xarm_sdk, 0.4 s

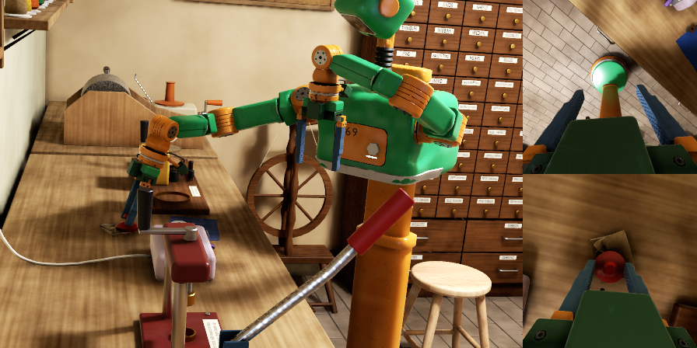R 431 -437 33, 29 -19 -94, -60 -80 -2, 44. L 278 -30 226, 0 0 -100, 0 -100 0, 80. Camera 1732 752 607, -82 -52 -25, -55 83 8
right.set_servo_cartesian([431.0, -437.1, 32.9, -178.6, -19.9, -37.0])
right.set_gripper_position(466)
left.set_servo_cartesian([277.6, -30.0, 225.9, -179.9, 0.1, 0.2])
left.set_gripper_position(850)

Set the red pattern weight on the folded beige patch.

right.set_servo_cartesian([426.5, -434.1, 51.2, -178.6, -19.9, -37.0])
right.set_gripper_position(468)
